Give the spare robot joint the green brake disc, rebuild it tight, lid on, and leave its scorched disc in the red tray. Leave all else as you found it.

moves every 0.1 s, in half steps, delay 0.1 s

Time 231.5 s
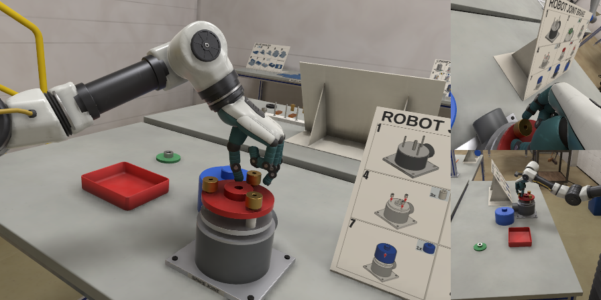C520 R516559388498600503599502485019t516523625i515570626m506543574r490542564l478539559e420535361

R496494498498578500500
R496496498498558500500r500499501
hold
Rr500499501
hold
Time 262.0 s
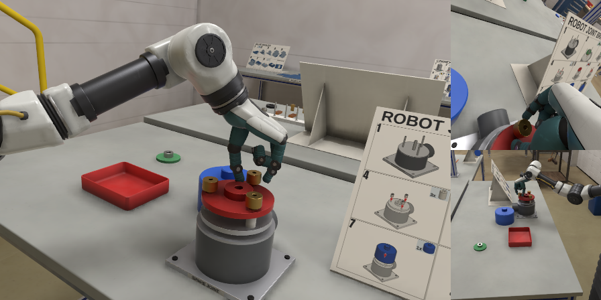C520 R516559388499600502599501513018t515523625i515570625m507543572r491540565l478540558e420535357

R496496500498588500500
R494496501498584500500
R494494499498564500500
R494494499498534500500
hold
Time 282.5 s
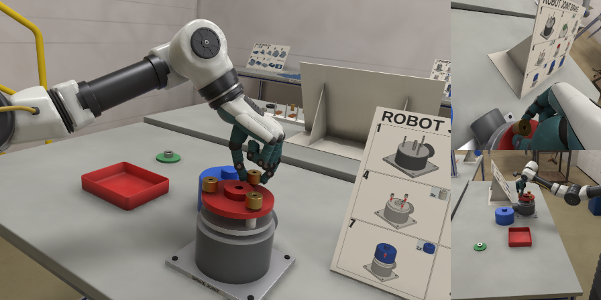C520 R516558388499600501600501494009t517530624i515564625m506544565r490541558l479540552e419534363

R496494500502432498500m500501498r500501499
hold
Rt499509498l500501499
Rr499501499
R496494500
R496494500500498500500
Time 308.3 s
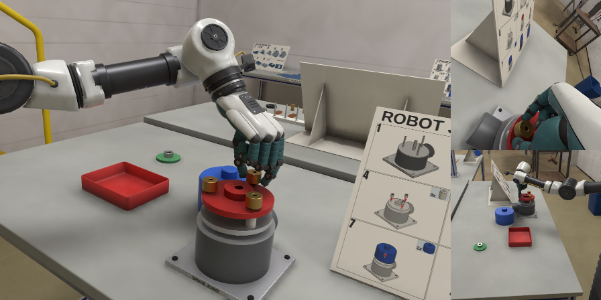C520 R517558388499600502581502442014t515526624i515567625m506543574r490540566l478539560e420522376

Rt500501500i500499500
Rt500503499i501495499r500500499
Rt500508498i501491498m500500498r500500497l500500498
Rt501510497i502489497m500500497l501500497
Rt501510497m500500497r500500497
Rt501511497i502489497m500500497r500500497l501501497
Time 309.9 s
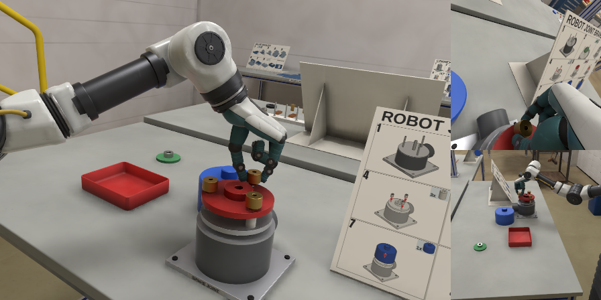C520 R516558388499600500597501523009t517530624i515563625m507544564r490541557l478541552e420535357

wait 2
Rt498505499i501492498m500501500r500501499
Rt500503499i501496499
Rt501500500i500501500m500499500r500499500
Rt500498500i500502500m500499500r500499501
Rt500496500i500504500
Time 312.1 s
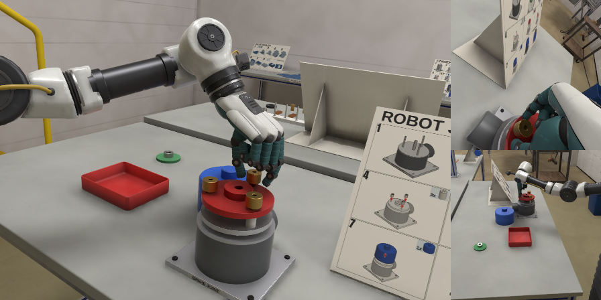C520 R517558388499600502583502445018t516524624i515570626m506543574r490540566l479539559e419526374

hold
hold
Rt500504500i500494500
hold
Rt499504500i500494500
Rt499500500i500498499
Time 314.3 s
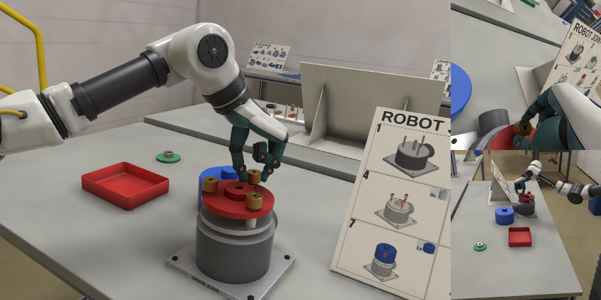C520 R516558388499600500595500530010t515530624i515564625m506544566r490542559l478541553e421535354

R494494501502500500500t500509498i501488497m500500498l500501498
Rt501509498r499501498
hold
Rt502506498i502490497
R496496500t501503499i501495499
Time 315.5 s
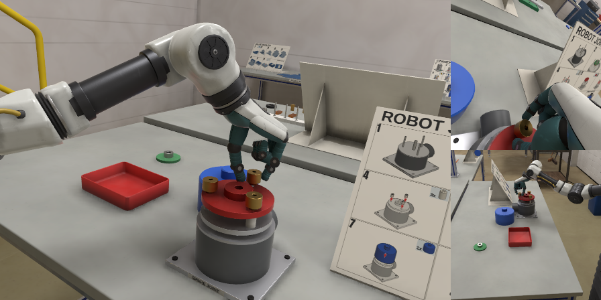C520 R516558389499600502595500532017t514525624i515570625m506544565r490542559l478541553e421535353

Rm500501506r499500503l500500503
Rm500500502r499500502l500500502
R496496498500522500500m500500502r500500502l500500502
R496496498500556502500m500500502
R496496500500582502500r500500501
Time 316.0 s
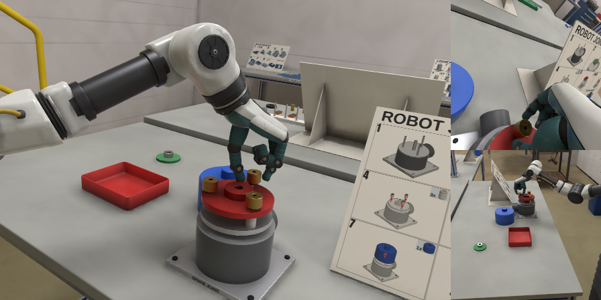C520 R516558388499600502596500527018t514524624i515570626m507544572r490541564l478540558e421535354

R498494502498590502500r500499501l500499501
R498494502498588500500
R496494500498580500500
R494496499498570500500
R494494499498544500500
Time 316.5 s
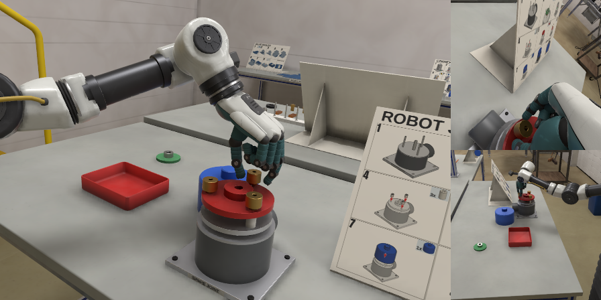C520 R517558388499600503591502459018t514524624i515570626m507544574r490540566l478539560e419529370

hold
hold
hold
Rt501504501i500495500
R496496500
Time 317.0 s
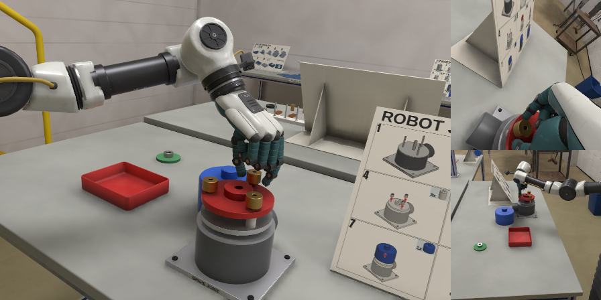C520 R517558388499600502581502442018t514524624i515570626m507544574r490540566l478539560e420523376

Rt501504500i500494500
Rt500503499i500496499
Rt501507498i501492498m500500499r500500498l501501498
Rt501511497i502489497m500500497r500500497
Rt501511497i502489497l501501497
Rm500500497r500500497
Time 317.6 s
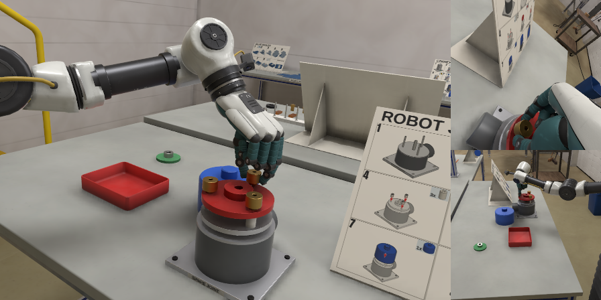C520 R517558388499600502581502442009t515530624i516564625m507544572r490540564l479540558e420523376

Ri501490497m500500497r500500497l500500498
Rm500500497r500500497l500500498
R496496498500486500500m500500497r500500497l500500498
R494496499500460500500
R494496499500438498500m500500497r500501497l500501498
R496496498502420498500
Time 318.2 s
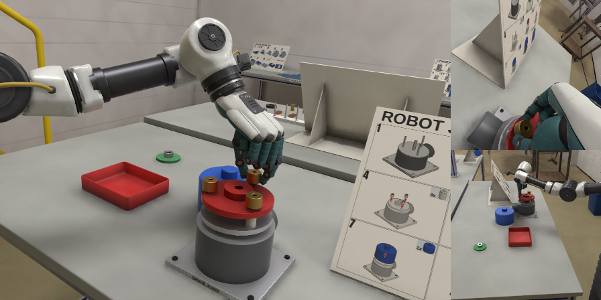C520 R517558388499600502587502451009t516530624i516564625m507544567r490540559l479540554e419527373

R496496498502410498500m500500497l500501498
R496496498502402500500
R496496498500404500500t499509498m500501498r500501499l500501498
R496494498502432498500
R496494498502468498500
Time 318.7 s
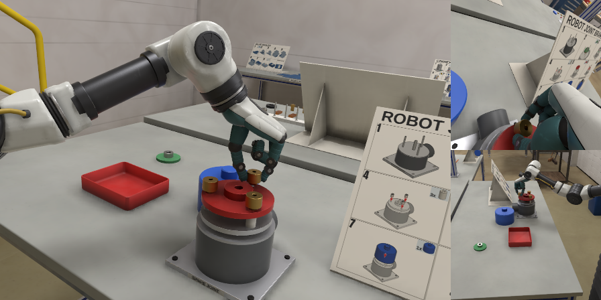C520 R516558388499600501597501524009t516530624i515564625m507544564r490541557l478541552e421534355

Rr499501499
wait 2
Rt500505499i501493499
Rt500501500i500499500
Rt500498500i500502500
Rt500496500i500504500
Rt500496500
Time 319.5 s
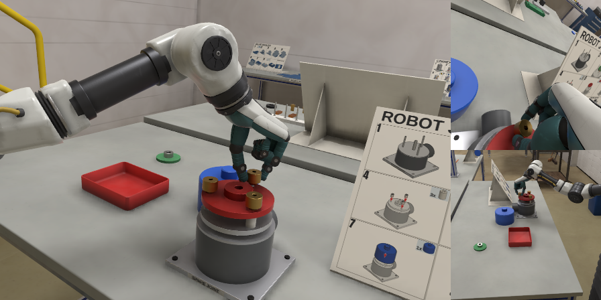C520 R516558389499600501593500538011t516529624i515565626m507545563r490542556l478542551e421534352

Rm500500501r500500501l500500501
Rt500498500i500502500m500499505r500500502l500499501
R496496500t499498500m500500506r500498506l501498505
Rm499500506r500499504l500499503
Rm499500506r501498504l501499505
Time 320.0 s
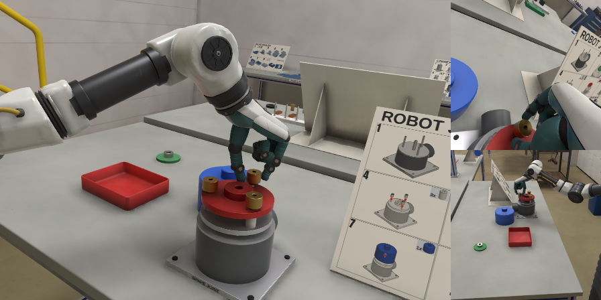C520 R516558388499600501593500538017t516525624i515569626m507544567r490541558l478541553e421534352

Rm500499505r500500505l501499504
Rl501499504
R498498498500514500500m500500502
R498498498500548502500r500500501
R498498500500580502500
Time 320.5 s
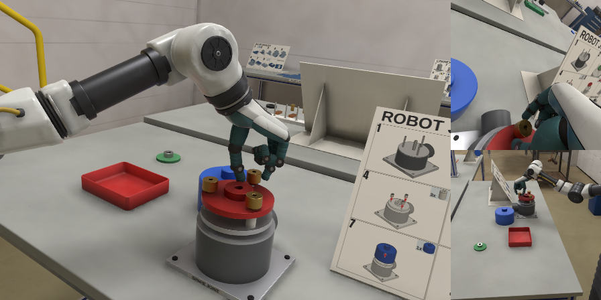C520 R516558388499600501594500535018t515524624i516570626m507543574r490540566l478539559e421534353

R498496502500594500500
R496494502498594500500
R496494500498584500500
R496494498498576500500
R496494498498558500500
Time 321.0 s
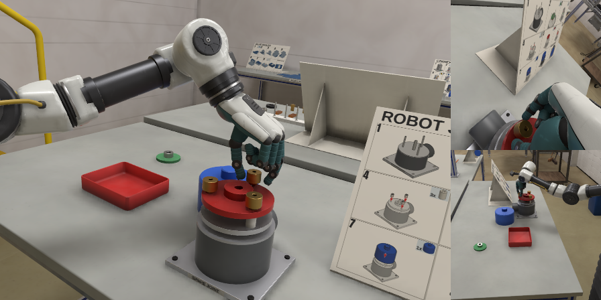C520 R517558388499600502594502465018t515524624i515570626m506544574r490540566l479539559e419531369

R494494499498532500500
hold
hold
hold
Rt500504500i500494500
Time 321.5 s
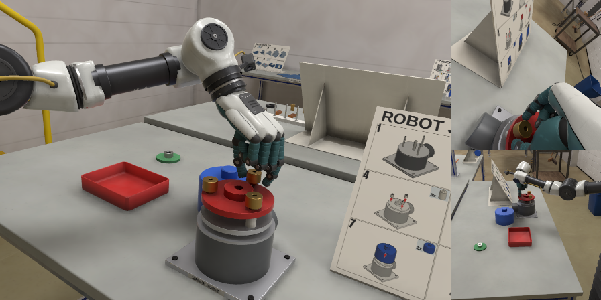C520 R517558388499600502581502441018t515524624i515570626m506544574r490540566l479539559e420523376

hold
Rt500504500
Rt500501500i500498499
Rt500505499i500494498m500500499r500500499l500500499
Rt501509498i501490497m500500497r500500497l500500497
Rt501510497i502489497l501500497
Rt501511497m500500497r500500497
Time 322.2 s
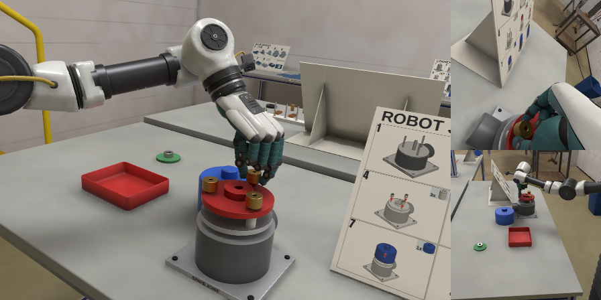C520 R517558388499600502581502441010t515528624i515563625m506544572r490540564l479539557e420523376

R496494498500496500500m500500497r500500497l501501498
R496494498500472500500m500500497l500500498
R496496498500446498500i501490497m500500497r500500497l500500498
R496496498502426498500m500500497r500500497l500500498
R496494498502414498500
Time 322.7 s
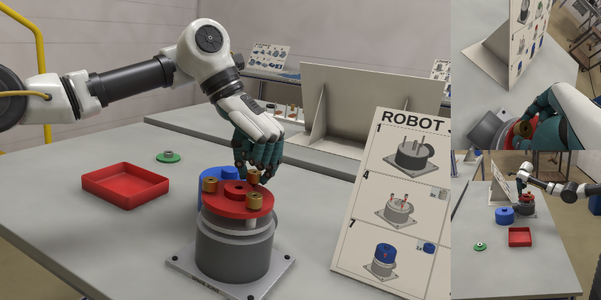C520 R517558388499600501593501462010t516529624i516563625m506544568r490540560l479540554e419529371

R496494498502406500500m500500497r500501497l500501498
R496496498500402498500
R496494498502416498500
R496494498502450498500m500501498r500501499l500501499
hold
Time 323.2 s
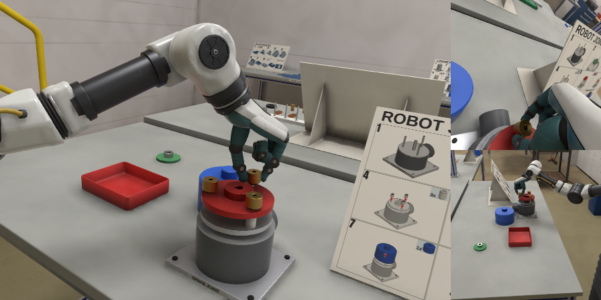C520 R516558388499600501594500535009t517529624i516563625m506544564r490541557l479541552e421534354

hold
Rt498509498r499501499
Rt498508498i501491498
Rt499503499i500496499r500501500
Rt501499500i500501500r501499500
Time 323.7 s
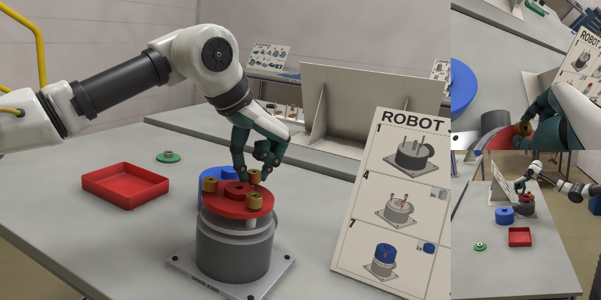C520 R516558388500600501593500538011t516528624i515564625m506545563r490542556l478542551e421534352

Rt500497500i500503500
Rt500497500i500503500
R496496498
Ri500503500m500499503r500499502l500499502
Rt499499500i500503500m500499507r499499506l500499503
Rt499498500m500498507l500499504
Rm500500506r499499506l501499505
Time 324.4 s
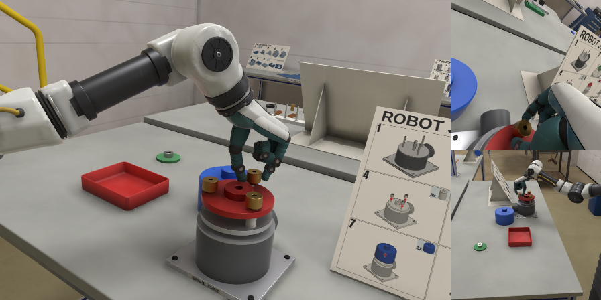C520 R516558388500600501593500538016t516526624i515568625m507544566r491540558l478541553e421534352

R496494498500502500500m500500505r500500504l501499504
R496496498500530502500t499499501l501499504
R496496500500566502500
R496498502500590502500r500500501
R496494502498596500500r500500501
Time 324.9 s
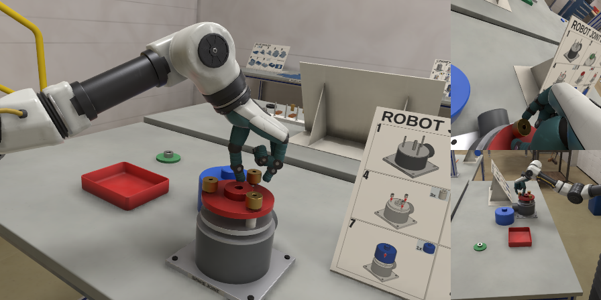C520 R516558388498600502598501518018t515524624i515570625m507543574r490540565l479539559e421535356

R496494502498590500500
R496494502498580500500
R496496500498568500500
R494496501498542500500
hold
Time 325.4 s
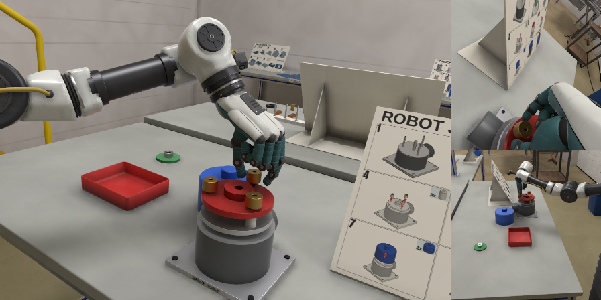C520 R517558388499600502585502448018t515524625i515570625m507543574r490540566l479539559e420526374

hold
Rt500502500
R496496498t500506500i500496500
hold
R496494498500502500500i500496500
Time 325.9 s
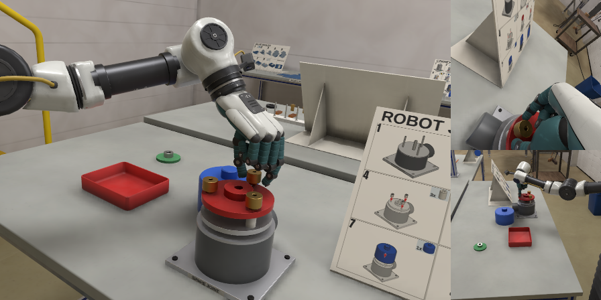C520 R517558388499600502581502442016t515526625i515569625m507543574r490540566l479539559e420523376

Rt500503499i500499500
Rt501507498i501495499m500500498r500501498l500500499
Rt501511496i501491497m500500497r500500497l501500497
Rt501511497m500500497
Rt501512497i501491498m500500497r500500497
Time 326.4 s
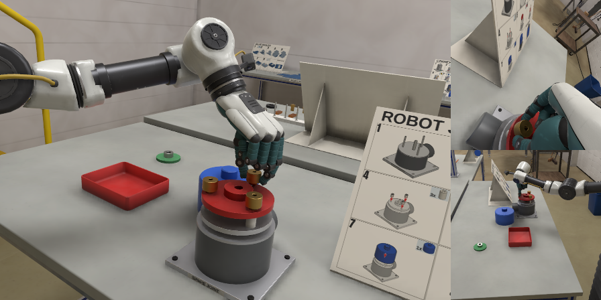C520 R517558388499600502581502441010t515529624i516564625m507543571r490540564l479539557e420522376

Rm500500497r500500497l500500498
Rm500500497l500500498
R496496498500482498500t501512497m500500497r500500497l500500498
R496496498500454498500m500500497l500501498
R496496496500430498500
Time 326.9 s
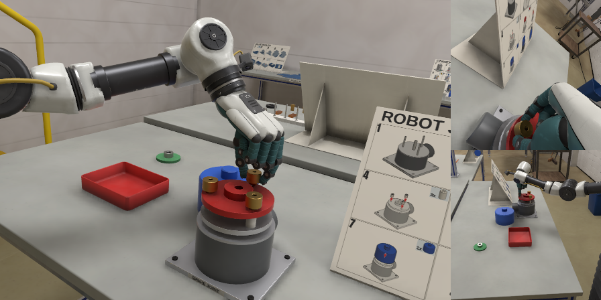C520 R517558388499600501585501448009t515529624i516564625m507543567r490540560l479539554e420524375

R495496494502416500500m500500497r500501498l500501498
R496496496502408500500
R496496496502402500500
R498496498502406498500t498511497i501491497m500501499r499501498l500501499
R498494498502438498500
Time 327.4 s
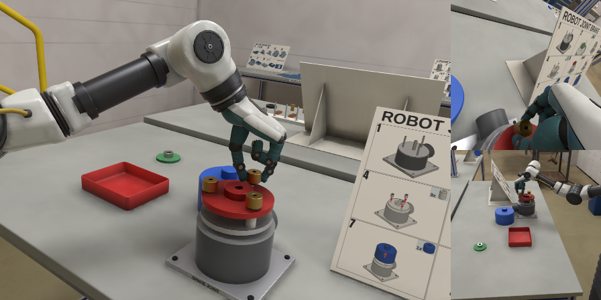C520 R516558388499600501598501519009t517530624i515564625m507543564r490541558l479540552e420535357

hold
Rm500501500r500502499l500501499
hold
hold
Rt500505499i501495499r500499500
Rt501500500i500499500l500499501
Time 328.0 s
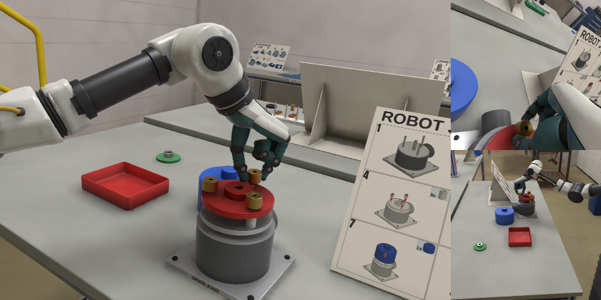C520 R516558388499600502593500538010t516530624i515564625m507545563r490543556l478542551e422534352

Rt500498500i500502500
R496496498t500496500i500504500
Rt499497500i500504500
Rt499497500i500502500m500499501r500500501
Rt499498500i500501500m500499505r500500503l501499504
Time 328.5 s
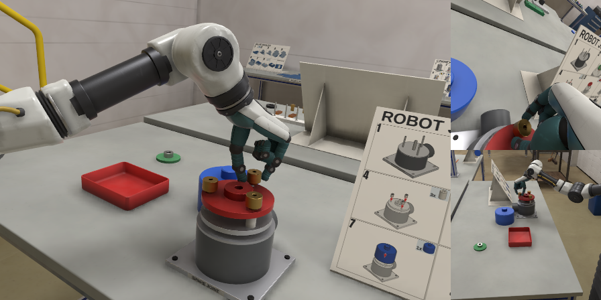C520 R516558388499600502593500537016t516526624i515568625m507545563r490542556l478541551e422534352

Rt499498500i500501500m500500506r500499505
Rm500500506r500499505l501499504
Rm499499505r500499505l501499503
R496494498500518500500m499499504r500500504l501499503
R496494498500554500500r500500503
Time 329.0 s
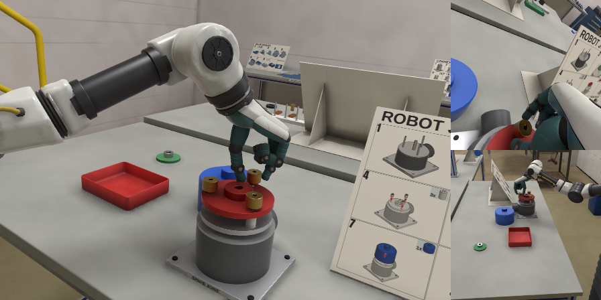C520 R516558388499600502593500537017t516524624i515569625m506543571r490540563l478539557e421534352

R496496500498584500500i499500500m500500502l501500502
R496496502498598502500r500500501l500500501
R496494502498594502500r500500501l500500501
R498494500498586500500
R498496498498574500500m500501501
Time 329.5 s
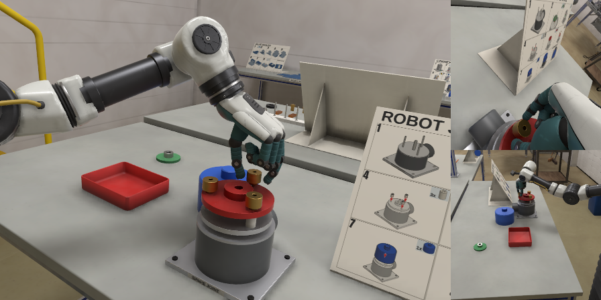C520 R517558388498600502594502467018t515524624i515570625m506543573r490540566l479539559e420532366

R496496498498550500500
hold
hold
hold
R492494501
hold
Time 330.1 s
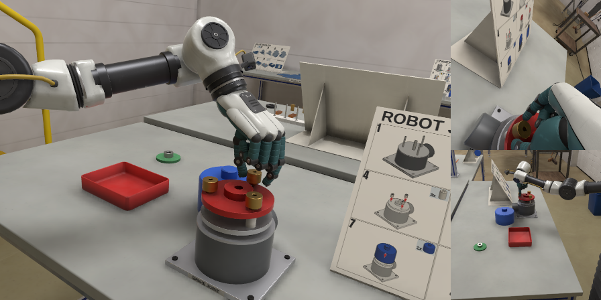C520 R517558387499600502581502442018t515524624i515570625m506544574r490540566l479539559e420522376

hold
R494496501
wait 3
Rt500505500i501496500
hold
Ri500496500
